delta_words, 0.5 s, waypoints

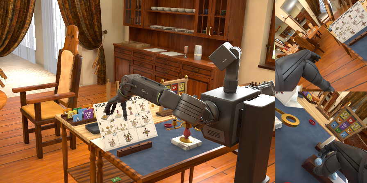R 544 840 2090, 0 100 0, -62 0 79, 33, tips 12 16 104, 20 62 105, 5 62 105, -8 34 55, -18 33 50. L -73 513 1347, 0 100 0, 71 0 -70, 81, tips 13 10 103, 18 -89 104, 3 -90 105, -11 -90 102, -24 -88 86. Base. Camera 918, 1 28 96, 100 -3 0

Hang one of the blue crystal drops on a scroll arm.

R up 1 away 1 tipleft 1 close 23t501513500i500488500m500487500r500500500l500500499 L right 0 tipaway 0 B500500500
